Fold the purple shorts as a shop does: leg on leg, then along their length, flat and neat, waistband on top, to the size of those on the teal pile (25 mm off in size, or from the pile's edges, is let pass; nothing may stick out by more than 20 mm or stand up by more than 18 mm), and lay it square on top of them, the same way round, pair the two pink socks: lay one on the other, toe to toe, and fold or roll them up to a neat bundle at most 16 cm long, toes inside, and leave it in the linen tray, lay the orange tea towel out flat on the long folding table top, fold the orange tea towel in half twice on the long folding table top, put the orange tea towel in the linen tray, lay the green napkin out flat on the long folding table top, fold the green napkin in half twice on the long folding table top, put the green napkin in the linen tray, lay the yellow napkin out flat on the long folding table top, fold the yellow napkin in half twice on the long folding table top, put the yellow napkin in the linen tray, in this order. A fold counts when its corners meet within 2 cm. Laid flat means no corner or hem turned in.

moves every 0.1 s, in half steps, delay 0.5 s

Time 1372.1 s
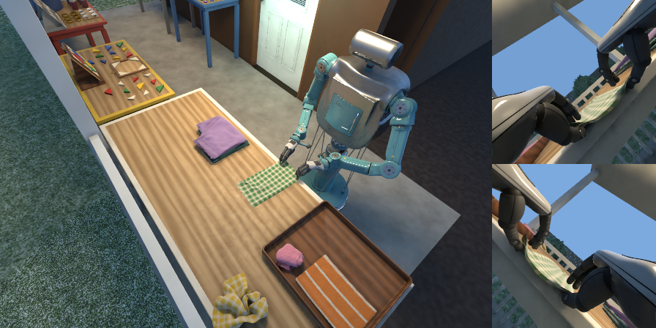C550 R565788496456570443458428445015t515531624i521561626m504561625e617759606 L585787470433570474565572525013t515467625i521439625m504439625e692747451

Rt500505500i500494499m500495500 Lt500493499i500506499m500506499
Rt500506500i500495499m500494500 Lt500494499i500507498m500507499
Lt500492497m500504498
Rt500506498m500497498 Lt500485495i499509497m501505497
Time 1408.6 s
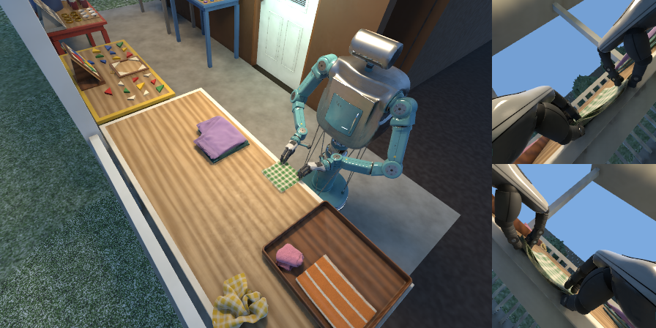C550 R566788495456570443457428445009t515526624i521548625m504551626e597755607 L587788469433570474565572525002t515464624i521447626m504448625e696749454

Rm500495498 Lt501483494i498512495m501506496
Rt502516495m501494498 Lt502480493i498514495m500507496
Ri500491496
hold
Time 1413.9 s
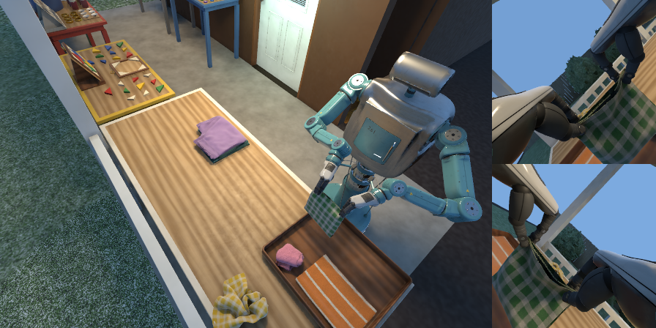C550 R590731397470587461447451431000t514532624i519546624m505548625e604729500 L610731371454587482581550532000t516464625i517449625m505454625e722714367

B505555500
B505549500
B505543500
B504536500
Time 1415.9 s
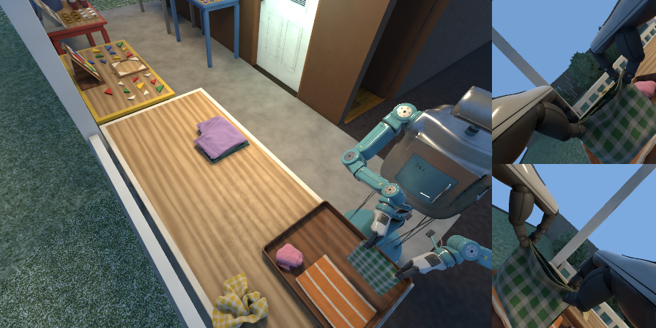C550 R622732343470587461447451431000t514532624i519546624m505548625e636729446 L642731317454587482581550532000t516464625i517449625m505454625e754714314

R492518491 L492518491
R488526489 L488528489
R487530488 L488532486
R488536489 L488536486
R489538492 L488538489498500499500
R489540492 L490542490
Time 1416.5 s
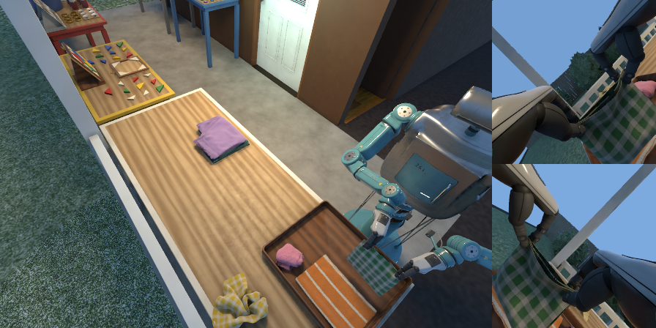C550 R622733343470587461447451431000t514532624i519546624m505548625e637729446 L642732317454587482581550532000t516464625i517449625m505454625e754715314

R490542493 L492546491
R495542496 L495544494
R499538502 L500540497
R511532508 L511532506
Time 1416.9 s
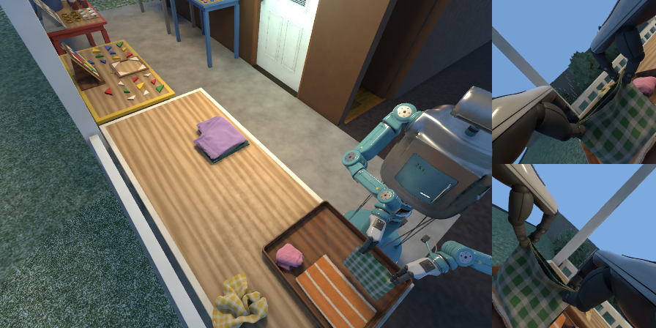C550 R619739340470587461447451431000t514532624i519546624m505548625e638731446 L639739314454587482581550532000t516464625i517449625m505454625e752718315

R522528514501502498500e505514514 L522526517501500498500
R530526520 L530524520
R529524524503500500500 L533524522502500497500
R529522524 L530522523e524502501
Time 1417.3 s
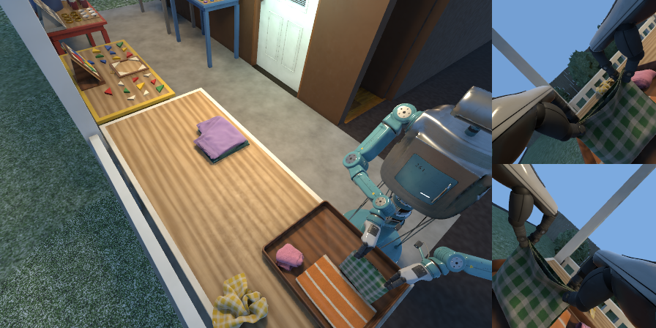C550 R618748339470587461447451431000t514532624i519546624m505548625e641734447 L638748313454587482581549532000t516464625i517449625m505454625e752722318

R528522523502500497500 L529520522500500497500
R528524523502500497500 L530524520500500497500
R527524520 L530526520
R527524520503500500500 L528524519502500497500
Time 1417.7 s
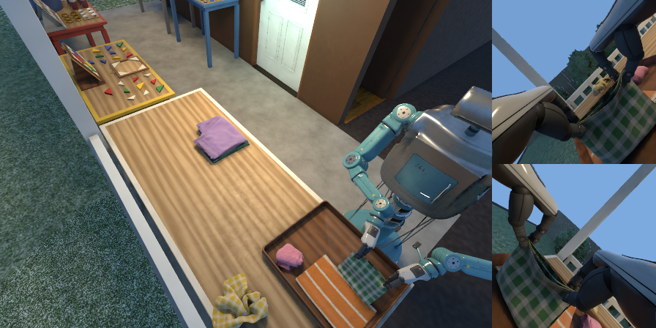C550 R623754342470587461446451431000t514532624i519546624m505548625e642738450 L642754316455587483581548532000t516464625i517449625m505454625e757725319

R527524520 L527524518
R526526519501500498500 L526526519
R524528518502500497500 L526530519500500497500
R524528518 L526530519
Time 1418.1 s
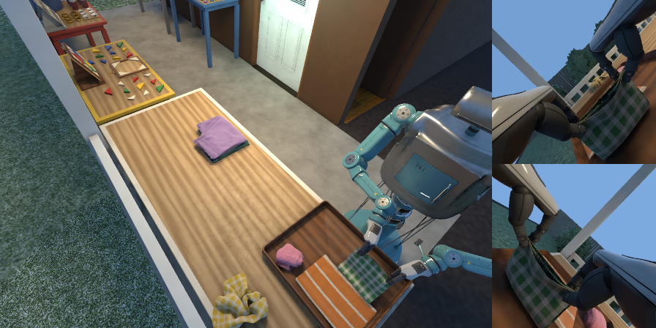C550 R629759347472588463446453430000t514532624i519546624m505548625e645741454 L649759321456588483582547532000t516464625i517449625m505454625e762726320

R524530518504500498500 L525532516501500496500
R524532518504500498500 L522532517
R521534518504500498500e508510513 L522532517502500497500
R521534518504500498500 L521532518502500497500
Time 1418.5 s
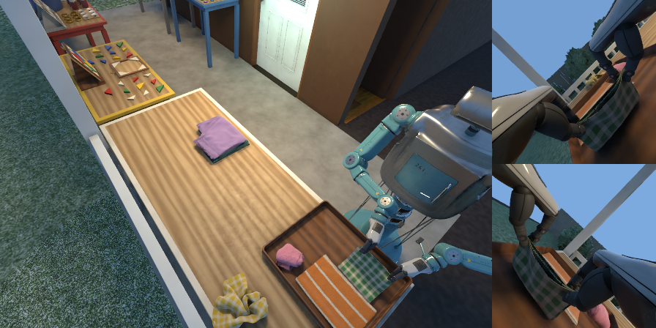C550 R634764351472589464446454430000t514532624i519546624m505548625e648745458 L654764325458589484583546533000t516464625i517449625m505454625e766728321

R522530517 L520530517501500496500
R519524514501500498500 L516524512
R513516510501500498500 L513518510501500498500
R505508504 L508510503
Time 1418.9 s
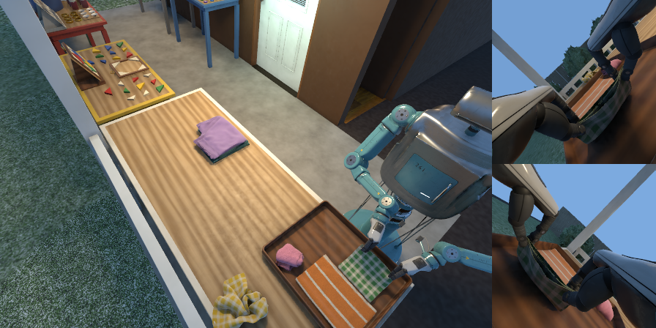C550 R639770355474590466445457429000t514532624i519546624m505548625e650748461 L659771328460590484584543533000t516464625i517449625m505454625e770731323

R502504501
hold
R500500500 L500500500
hold
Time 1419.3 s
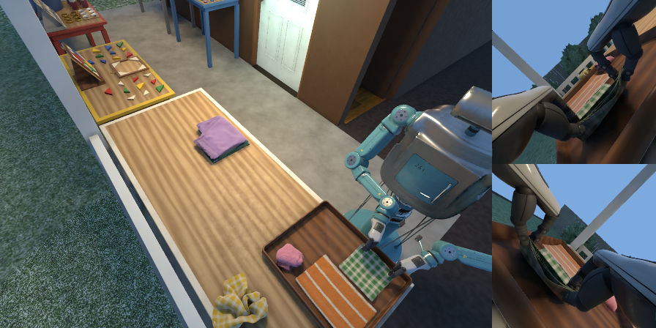C550 R643776358475591467444459428000t514532624i519546624m505548625e653750463 L663776332461591485585541533000t516464625i517449625m505454625e772732325

hold
R502504501 L502504501
R503508500 L502508501
R504510501 L502508501501502498500
